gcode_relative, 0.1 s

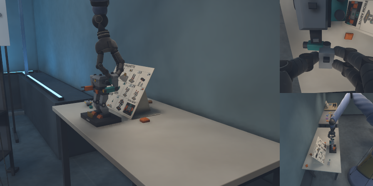R 144 -801 255, -14 -24 -96, 64 -76 10, 24, tips 0 -24 176, 15 22 178, -15 22 178. Base. Camera -1107 -1105 437, 97 13 -21, 13 -99 0

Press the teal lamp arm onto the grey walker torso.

G91 G1 X0.9 Y5.1 Z-4.3 A-0.4 B1.9 C0.6 S8.8
